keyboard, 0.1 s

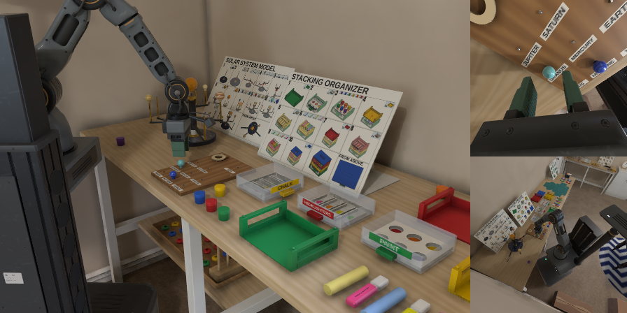R -178 454 1213, 0 100 0, -10 0 -100, 41. Base. Camera 1285, -1 37 93, 100 2 0

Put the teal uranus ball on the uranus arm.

> f5
